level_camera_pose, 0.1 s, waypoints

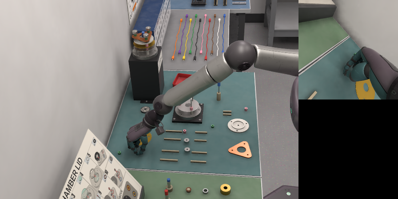R -140 1165 1216, 0 100 0, -99 0 -12, 0, tips 15 39 124, 17 52 125, 6 44 74, -10 40 66, -21 39 59. Base. Camera 1180, -5 60 80, 100 8 0
R465791554500600500401500488000t500500500i500500500m500500500r500500500l500500500 B500500500

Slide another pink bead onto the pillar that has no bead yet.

Rt500504500i500498500
